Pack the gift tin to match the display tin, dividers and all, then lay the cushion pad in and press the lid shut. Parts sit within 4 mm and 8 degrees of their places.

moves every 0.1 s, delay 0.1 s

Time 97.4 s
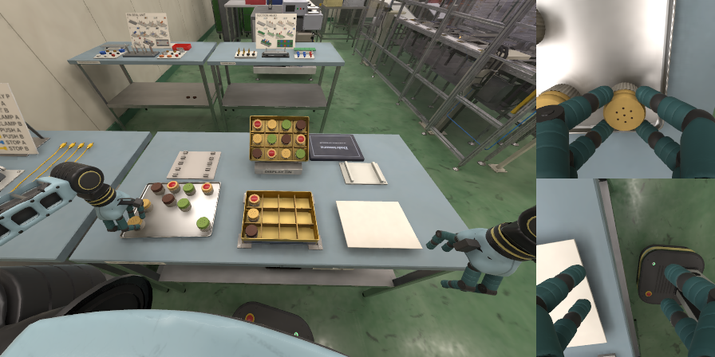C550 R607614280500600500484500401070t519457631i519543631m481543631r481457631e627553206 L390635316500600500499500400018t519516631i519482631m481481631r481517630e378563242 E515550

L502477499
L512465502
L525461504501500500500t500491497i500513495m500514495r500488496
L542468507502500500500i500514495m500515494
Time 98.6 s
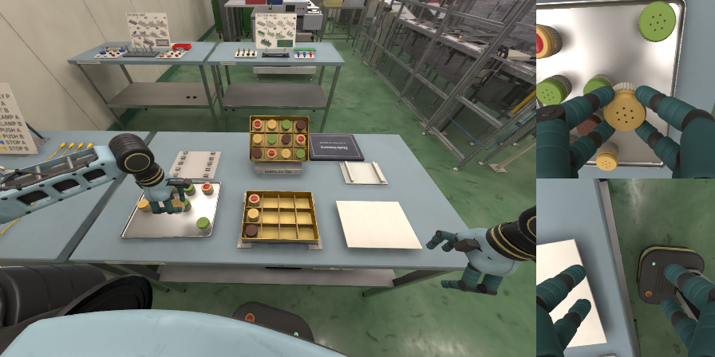C550 R607614280500600500484500401070t519457631i519543631m481543631r481457631e627553206 L430620324499600506499506400017t519516631i519483630m481482631r481517630e379556265 E515550

L567499511503500498500e531478561
L567499511503500498500e537479560
L566499511504500499500
L566500511504501499500
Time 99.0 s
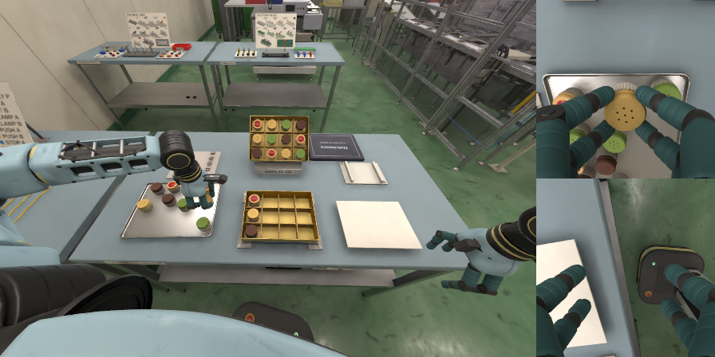C550 R607614280500600500484500401070t519457631i519543631m481543631r481457631e627553206 L453620329499600509499509400017t519516631i519483630m481482631r481517630e388548287 E515550

L566500511
L566499511503500498500e557490542
L566499511503500498500
L566500511504500499500
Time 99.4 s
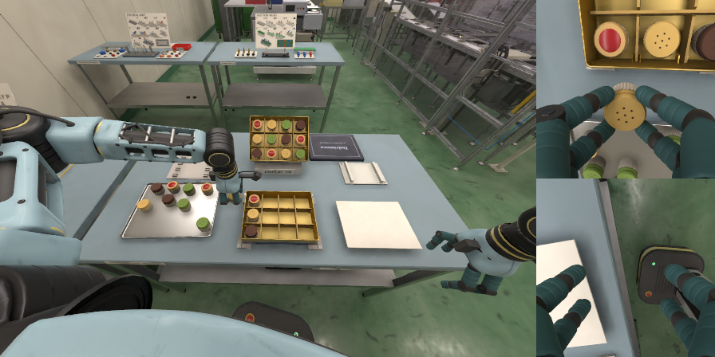C550 R607614279500600500484500401070t519457631i519543631m481543631r481457631e627553206 L475620333499599512499512401017t519516631i519483630m481482631r481517630e406544305 E515550

L563502510504500499500
L552510508
L538519506503500498500
L521528503
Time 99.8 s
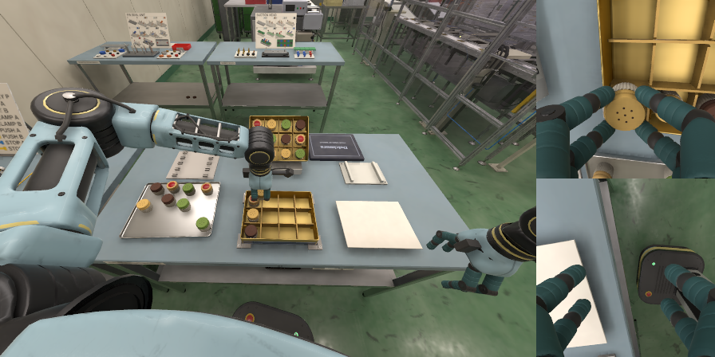C550 R607614279500600500484500401070t519457631i519543631m481543631r481457631e627553205 L497621337499599516499516401017t519516631i519483630m481482631r481517630e425544314 E515550

L508531501e514513504
L501528500
L499521500
L499512499
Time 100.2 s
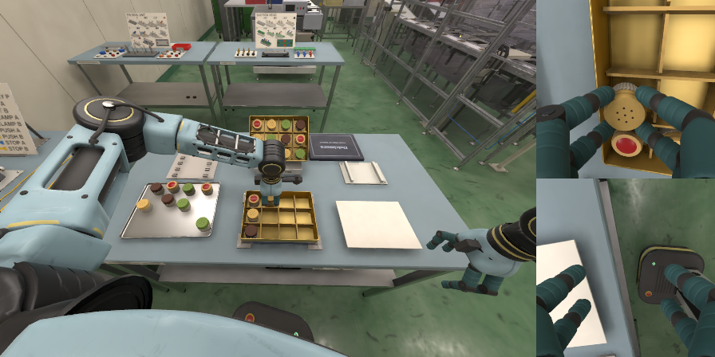C550 R607614279500600500484500401070t519457631i519543631m481543631r481457631e627553205 L502631338500599517499517401017t519516631i519483630m481482631r481517630e432548316 E515550

hold
hold
hold
L499500500
hold
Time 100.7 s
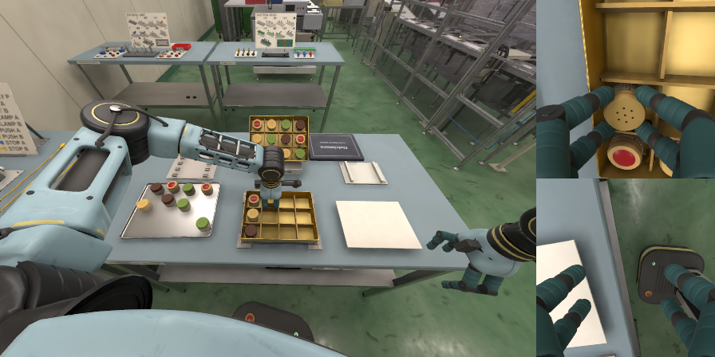C550 R607614279500600500484500401070t519457631i519543631m481543631r481457631e627553205 L502634338500598518499518402017t519516631i519483630m481482631r481517630e433550317 E515550

Lt499495499i501507498m501507498r501494498
L499499499t500499500i500499500m500499500r500499500
Lt500502500i500498500m500498500r500502500
Lt500504500i500496500m500496500r500504500
Lt500505500i500496500m500496500r500505500
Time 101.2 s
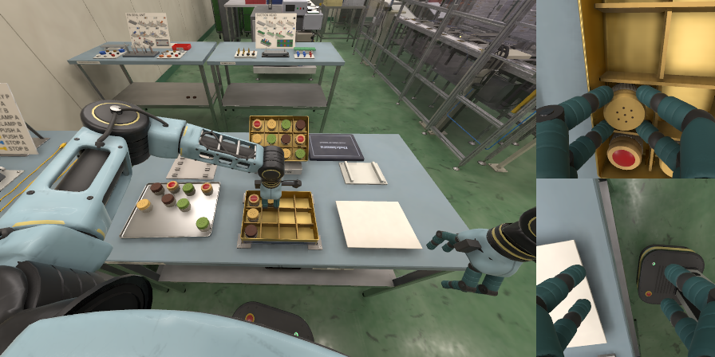C550 R607614279500600500484500401070t519457631i519543631m481543631r481457631e627553206 L502634338500598518499518402020t519517631i519481631m481481631r481518631e433550317 E515550

hold
Li500497500m500496500
Li500497500r500501500
L499499500m500496500
L499498500t500501499i500496500
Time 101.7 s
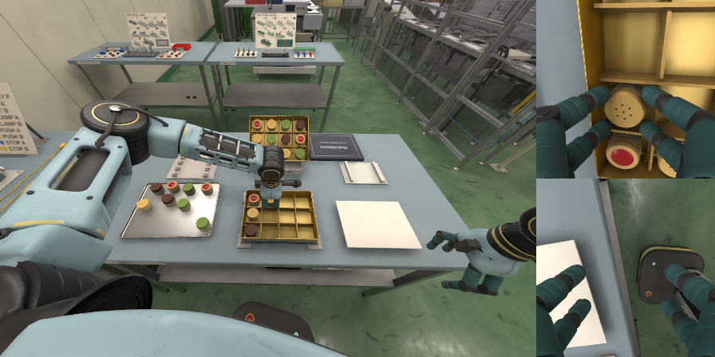C550 R607614279500600500484500401070t519457631i519543631m481543631r481457631e627553206 L502634338500598518499518402027t519521631i519478630m481478630r481522630e433550317 E515550

L499496500m500496501r500502500
L499493500m500496501r500501500
L496487500i500497501m500496501r500499500
L492480501t500500501r500499500
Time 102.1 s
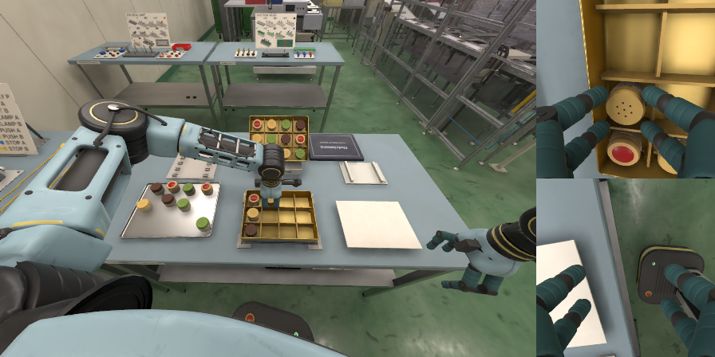C550 R607614279500600500484500401070t519457631i519543631m481543631r481457631e627553206 L502632338500598518499518402030t519522630i519476630m481476631r481523631e432549317 E515550

L480477504499500500500i500501500m500499500
L464479508497500500500t500501500i500502500m500502500r500501500
L448485512495500501500e458492486
L439492514494500501500e454496482
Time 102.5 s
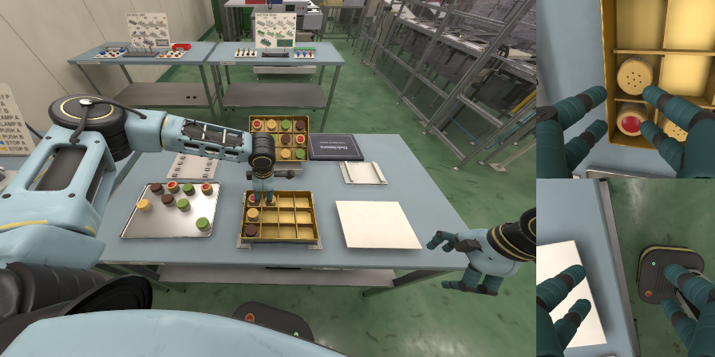C550 R607614279499600500484500401070t519457631i519543631m481543631r481457631e626553205 L495625340501599516499516401031t519523631i519476631m481475631r481522630e425546315 E515550

L436497515494500501500e454499479
L435499515494500500500e457502477
L435500515495500500500
L435500515495500501500
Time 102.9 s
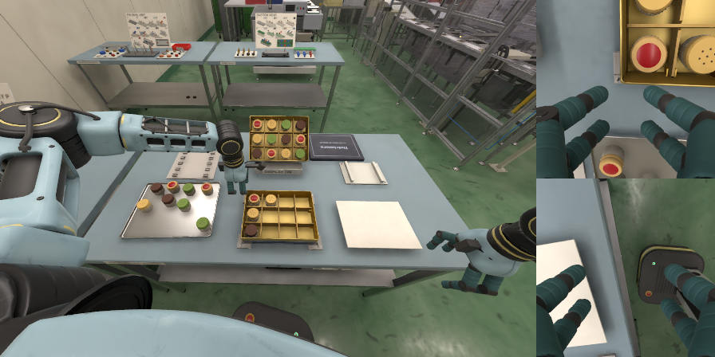C550 R607614279500600500484500401070t519457631i519543631m481543631r481457631e627553205 L473623345501600509499509400031t519523630i519477631m481476631r481523631e410545307 E515550

L436500515495500501500
L437501515494500501500
L444504513495500501500
L456507510496500501500
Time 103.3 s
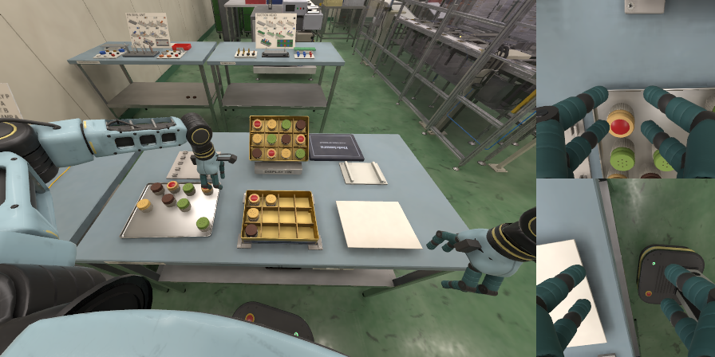C550 R607614279500600500484500401070t519457631i519543631m481543631r481457631e627553206 L451624350501600503499503400031t519523630i519477631m481476631r481523631e398548299 E515550

L471508506
hold
hold
hold
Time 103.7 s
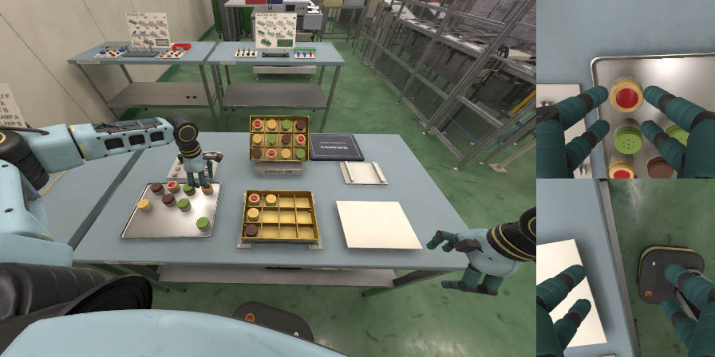C550 R607614279500600500484500401070t519457631i519543631m481543631r481457631e627553205 L442626352500600500499500400030t519523630i519477631m481476631r481523631e395549295 E515550

hold
L499508499t499501500i500499500m500499500r500502500e503499503
L499517498e504500504
L499523498
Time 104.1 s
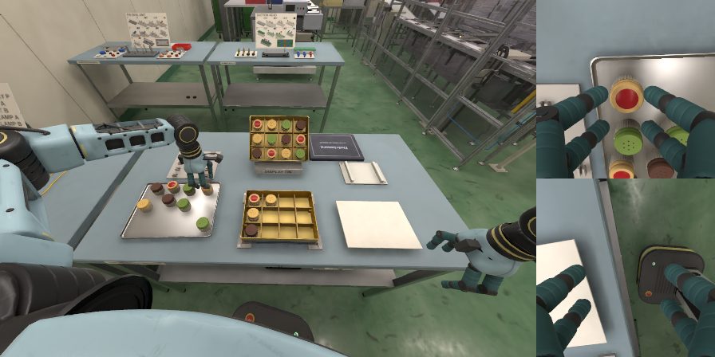C550 R607614279500600500484500401070t519457631i519543631m481543631r481457631e627553206 L441628352500600500499500400031t519524631i519477631m481476631r481524631e395549296 E515550

L499522498
L499514499
hold
L500501499
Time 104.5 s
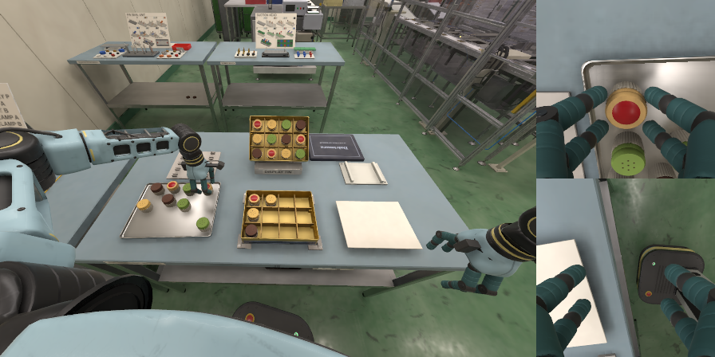C550 R607614279500600500484500401070t519457631i519543631m481543631r481457631e627553205 L441634352500600500499500400032t518524631i519476631m481476631r481525631e396551297 E515550

hold
hold
Lt500496500i500504500m500505500r500496500
hold
Li500504500
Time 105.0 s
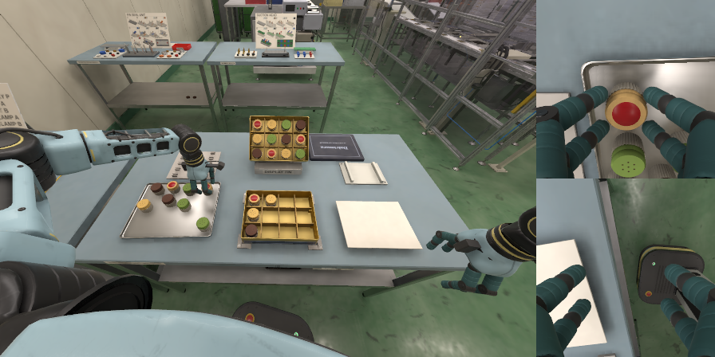C550 R607614279500600500484500401070t519457631i519543631m481543631r481457631e627553206 L441635352500600500499500400029t518522631i519478631m481478631r481523631e396551297 E515550

Lt500496500i500504500m500505500r500496500
Li500504500m500505500
Lt500501500i500504500m500499500r500496500
Lt500499499i500503499m500504498r500497499
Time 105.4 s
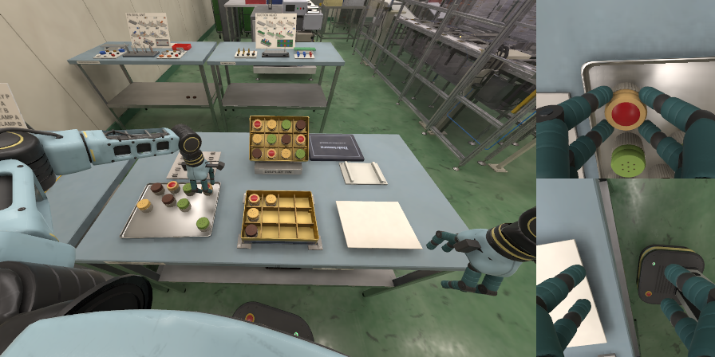C550 R607614279500600500484500401070t519457631i519543631m481543631r481457631e627553206 L441635352500600500499500400022t518519631i519481631m481481631r481520631e396551297 E515550

Lt500494498i500508497m500510496r500492497
Lt500490497i500513495m500515494r500487495
Lm500514495
L500493499r500488496
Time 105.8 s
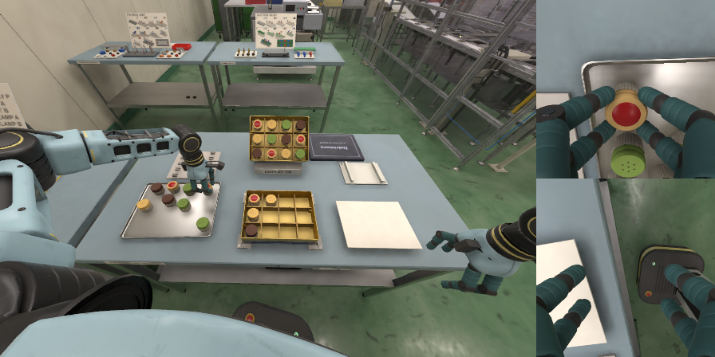C550 R607614279500600500484500401070t519457631i519543631m481543631r481457631e627553205 L441635352500600500499500400019t519518630i519483630m481483630r481518630e396551297 E515550

L500482499
L506469494m500512496
L517460487499500500500
L531463477498500500500
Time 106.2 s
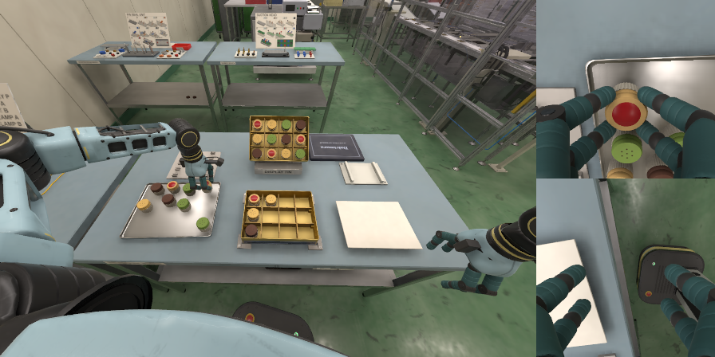C550 R607614279500600500484500401070t519457631i519543631m481543631r481457631e627553205 L443628351500600500499500400018t519518630i519483630m481483630r481518630e395550296 E515550

L544475468496500500500
L552487462495500500500e518490516
L556496459494500500500e523491520
L557498458494500500500
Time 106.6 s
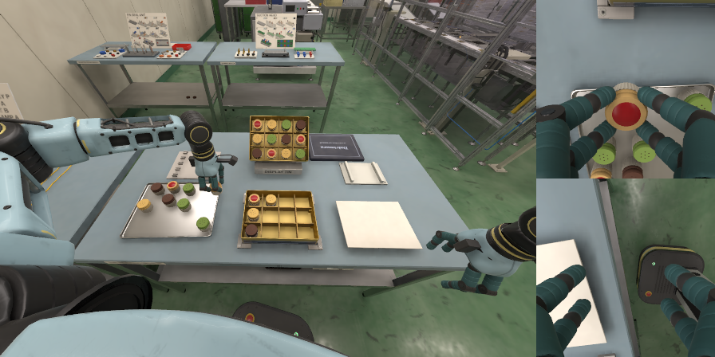C550 R607614279500600500484500401070t519457631i519543631m481543631r481457631e627553206 L458620341500600496499496400018t519518630i519483630m481483630r481518630e397547298 E515550

L557500457494500500500
L557500457495500500500
L557500457495500500500
L557500458495500499500e543499523
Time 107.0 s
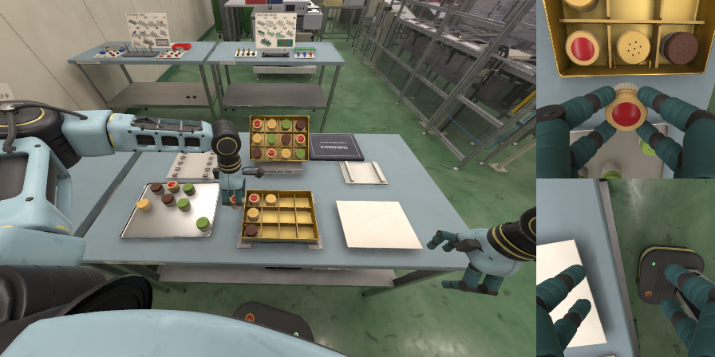C550 R607614279500600500484500401070t519457631i519543631m481543631r481457631e627553206 L477619327499600490499490400018t519518630i519483630m481483630r481518630e407544306 E515550

L557500457495500499500e546498521
L552504461495500499500e545501518
L542513467496500499500e540507514
L529522477497500499500e531511510
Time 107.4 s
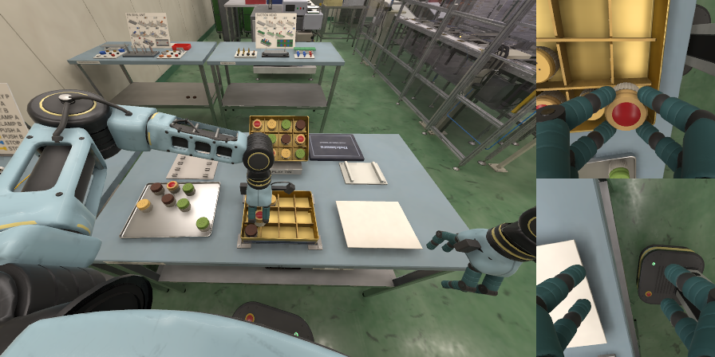C550 R607614279500600500484500401070t519457631i519543631m481543631r481457631e627553206 L496620313498599485499485401018t519518630i519483630m481483630r481518630e422544313 E515550

L515531488
L505532495
L500528498
L499518498
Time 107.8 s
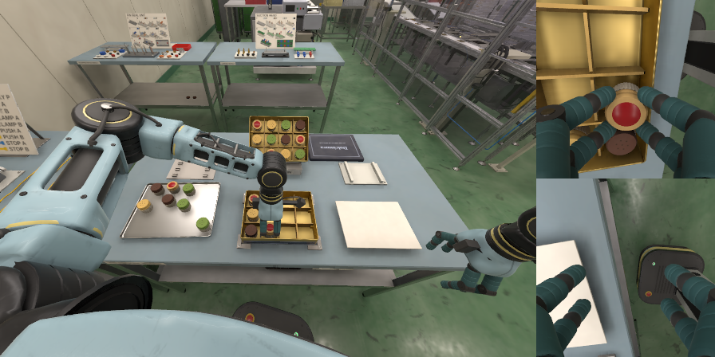C550 R607614279500600500484500401070t519457631i519543631m481543631r481457631e627553206 L502631309499598483499483402018t519518630i519483630m481483630r481518630e431549316 E515550

L499509499
hold
hold
hold
Lt500495498i500509497m500509497r500492497
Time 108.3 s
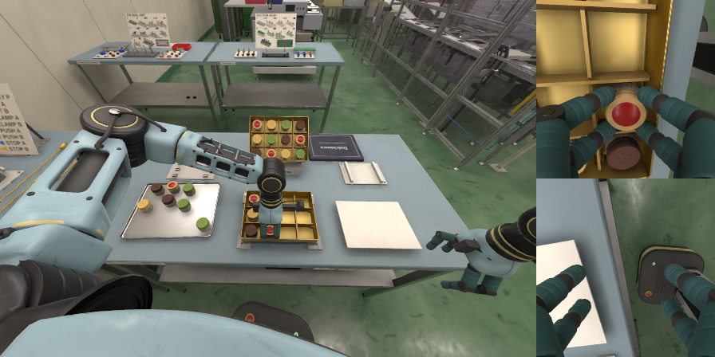C550 R607614279500600500484500401070t519457631i519543631m481543631r481457631e627553205 L502634309499599483499483401018t519518630i519483630m481483630r481518630e431551316 E515550

Lt500498499i500503499m500503499r500497499
Lt500501500i500499500m500499500r500501500
Lt500503500i500497500m500497500r500503500
Lr500503500
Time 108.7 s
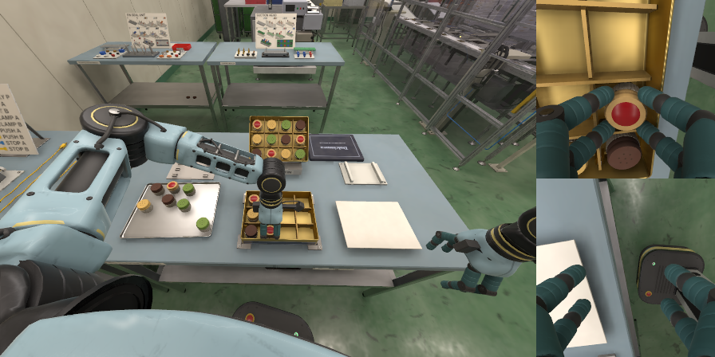C550 R607614279500600500484500401070t519457631i519543631m481543631r481457631e627553205 L502634309499599483499483401021t519518630i519482630m481482630r481519630e431551316 E515550

hold
L499499499t500502500
L499498499
L499496499t500502501
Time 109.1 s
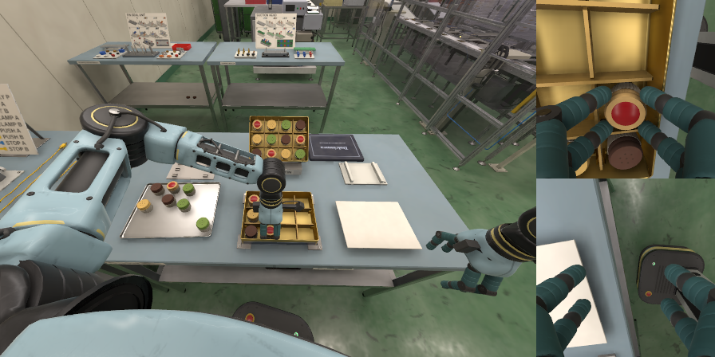C550 R607614279500600500484500401070t519457631i519543631m481543631r481457631e627553205 L502634309499599483499483401024t519520630i519480630m481480630r481520630e431551316 E515550

L499494499r500502500
L498491499r500501500
L493484500r500499500
L485477501i500499500m500498500r500500501
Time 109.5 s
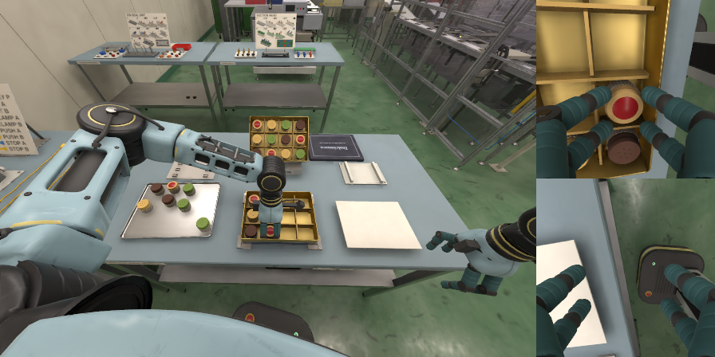C550 R607614279500600500484500401070t519457631i519543631m481543631r481457631e627553205 L502632309499599483499483401026t519522630i519480630m481480630r481522630e431550316 E515550

L467477503502500500500t500501500i500498500r500501501
L450481505505500500500i500497501m500497501r500502501e451486482
L436489507506500500500e439490473
L431495507506500500500t500501500e437495466
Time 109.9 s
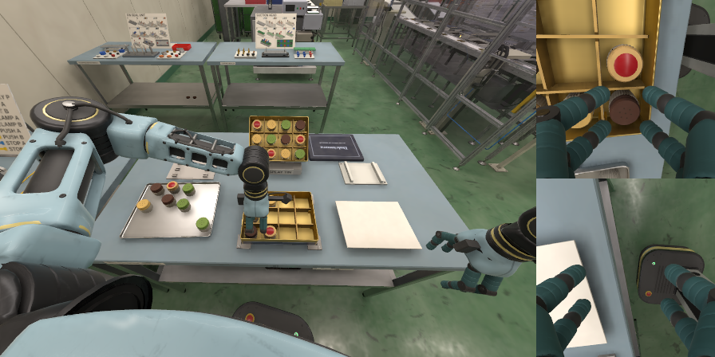C550 R607614279499600500484500401070t519457631i519543631m481543631r481457631e627552205 L490624311500599487499487401029t519523631i519478631m481478631r481522631e420546313 E515550

L429499507506500500500m500499500
L429500507506500501500r500501500
L430501506506500501500
L433502506506500502500
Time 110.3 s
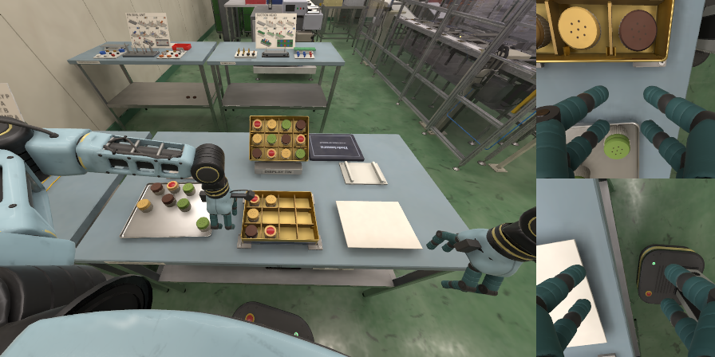C550 R607614279500600500484500401070t519457631i519543631m481543631r481457631e627553206 L466624313501600494499494400030t519523631i519477631m481477631r481523631e398546298 E515550

L444506505505500501500
L458509503504500502500
L476508502
L489504501
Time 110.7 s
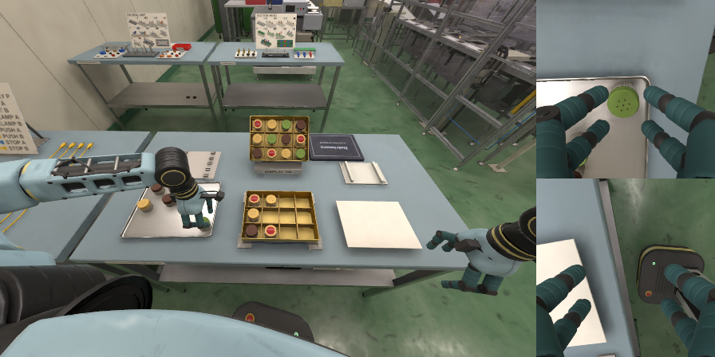C550 R607614280500600500484500401070t519457631i519543631m481543631r481457631e627553206 L449626315501600500499500400030t519523631i519477631m481476631r481524631e384552280 E515550

L497501500500500501500
hold
hold
hold
hold
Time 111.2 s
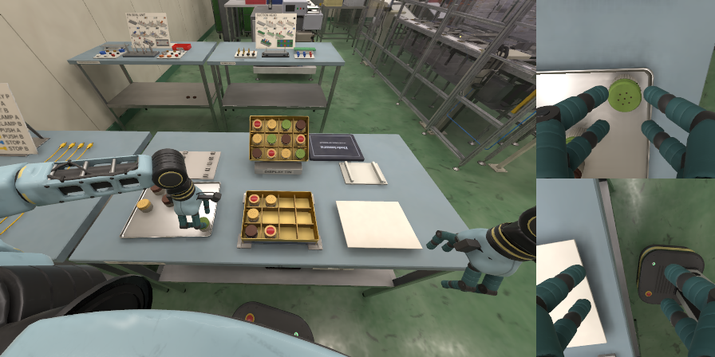C550 R607614280500600500484500401070t519457631i519543631m481543631r481457631e627553206 L447626315500600500499500400030t519523631i519477631m481476631r481524631e383552278 E515550

L499508500t500501500i500498500m500499500r500501500
L499517500
L498523500
L499522500
L499514499
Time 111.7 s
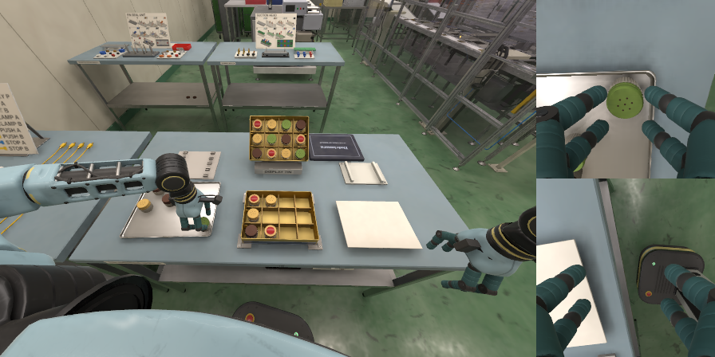C550 R607614280500600500484500401070t519457631i519543631m481543631r481457631e627553206 L447631316499600500499500400033t519524631i519475631m481476631r481524631e384553279 E515550

L499507499
hold
hold
hold
